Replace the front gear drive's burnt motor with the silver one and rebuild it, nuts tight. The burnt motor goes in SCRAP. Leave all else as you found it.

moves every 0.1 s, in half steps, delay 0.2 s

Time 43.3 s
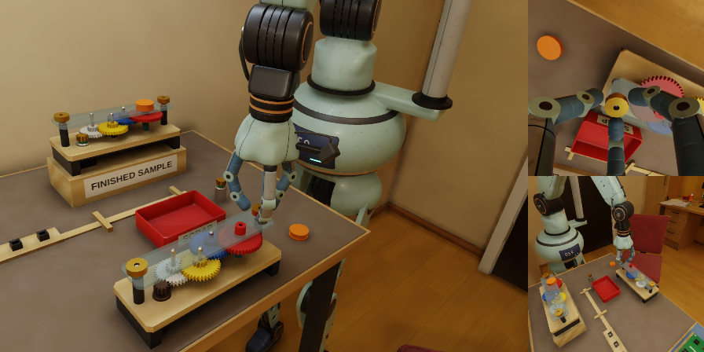C529 R505589384500600500416500446031t500477646i521511646m480512646e524460438

R500500500499612502500
R500498500500610500500
R500498500500610500500
R500500500500610500500
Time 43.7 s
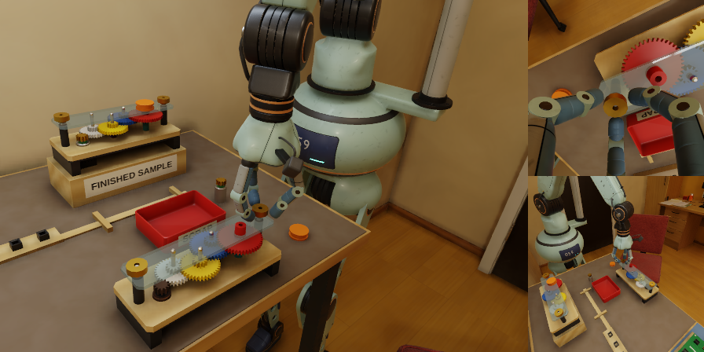C529 R505589384500600500404500527031t500476646i521511646m480512646e524460438

R500500500500612500500
R500500500500612503500
R500500500500604503500
R500500500500564500500
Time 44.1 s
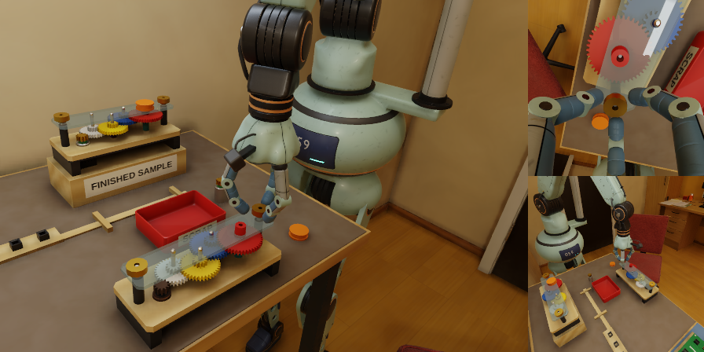C529 R505589384500600500456500590031t500476646i521511646m480512646e523460438

R500500500500524500500
hold
hold
Rt500505500i496498500m503498500
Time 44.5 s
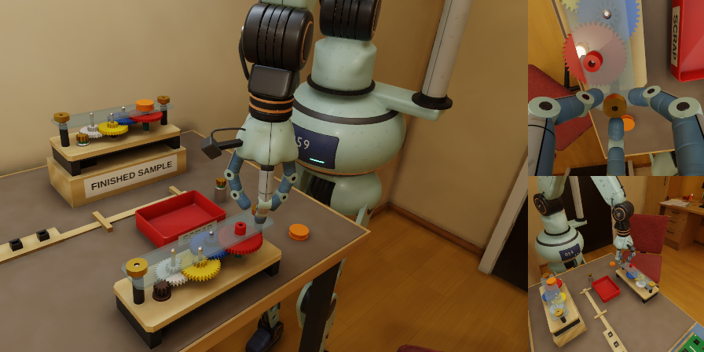C529 R505589384500600500494500600031t500477646i521511646m480512646e524460438

R501500498
Ri496498500
R501500498500494500500t500505500i496498500m503498500
R500500500500472500500t500499500i496498500m503498501
R502500501500444500500t500499500i500500499m501499501
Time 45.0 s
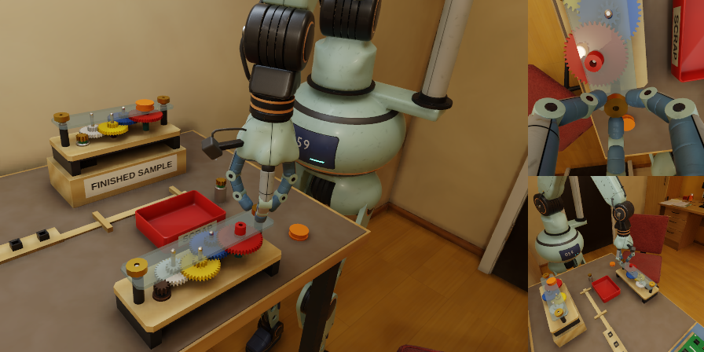C529 R505589384499600500493500600024t500481647i517510647m482510646e524460438

R502500501501416498500t500505498i495497497m505498498
R500500500501394498500t500510496i491494495m509496495
R498500499500384497500t500513494i486491493m513494492
R500500500498382499500t500511495
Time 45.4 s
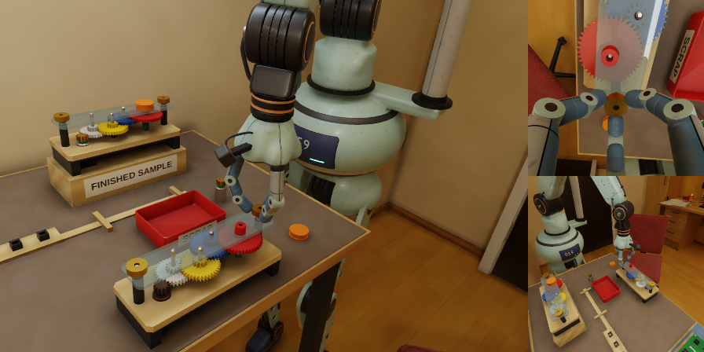C529 R505589384500600500455499589022t500481647i516510646m483509647e524460438

R500500500500382500500i488490493
R500498500500382500500
R498498499501384498500
R498498499501380498500
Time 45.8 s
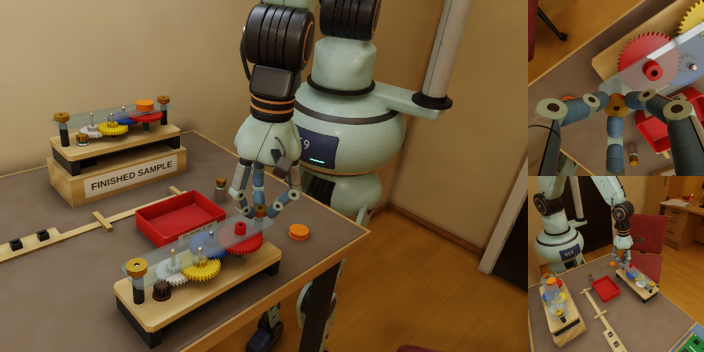C529 R505589384500600500403500522019t500483646i515510646m484508646e524460438

R500498500500382500500
R500498500500380500500i489489494m513496494
R500498500501382498500
R501498498501382498500
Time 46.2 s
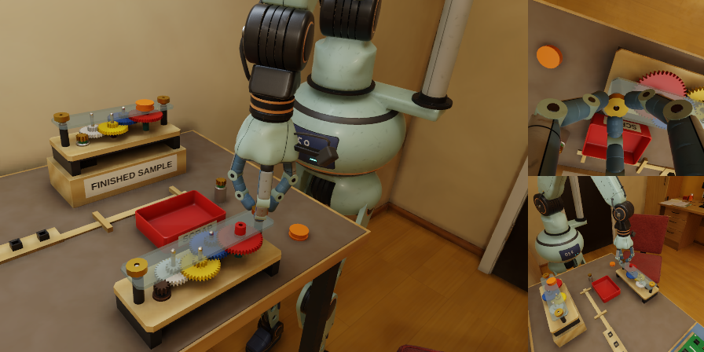C529 R505589384500600500421500439020t500483646i515510646m484508646e524460438

R501500498500380500500
R501500498500380500500
R500498500501384498500
R500500500501382498500
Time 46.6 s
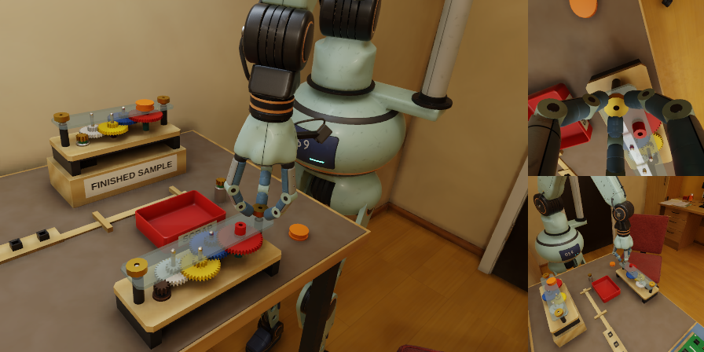C529 R505589384500600500498500400020t500483646i515509646m484508646e524460438

R502500501500380500500
R502498501500382500500
R502500501500384500500
R502500501500382500500
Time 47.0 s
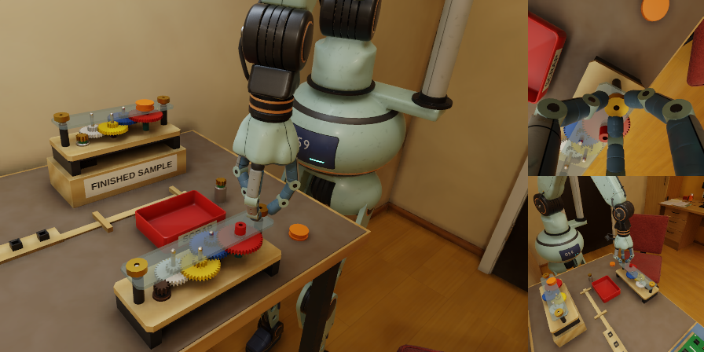C529 R505589384500600500577500436020t500483646i516509646m484508646e524460438

R502500501501382498500
R500500500501384498500
R499498502500384500500
R500498503500390500500
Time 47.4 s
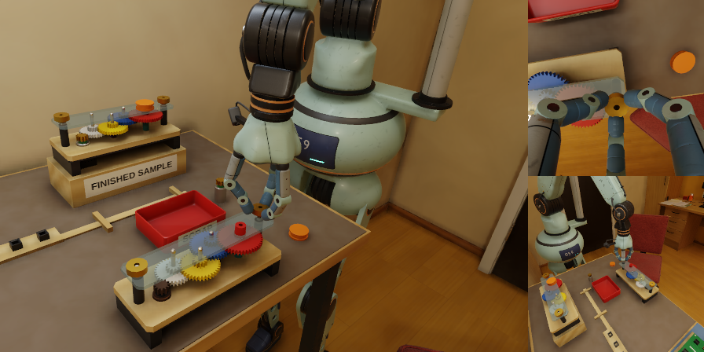C529 R505589383500600500598500519019t500483646i516508647m485509645e524460438

R502498501500430500500i487490492m511496494
R499498502500476500500
Rt500509496i489492493m509497496
Rt500507497i490493494m507497497
